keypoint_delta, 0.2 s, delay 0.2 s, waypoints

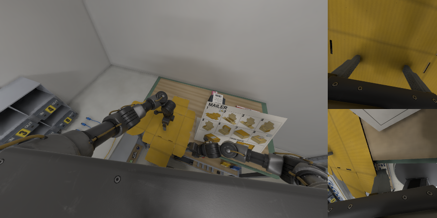R 157 790 191, -52 83 21, 77 56 -31, 0. L 28 764 386, 0 100 0, 38 0 93, 109. Base. Head 7 56. Camera 788, 0 83 56, 100 0 0

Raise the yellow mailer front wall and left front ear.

R499497500495496501502501499 L496509497503500503498500496 B500500500 E500499
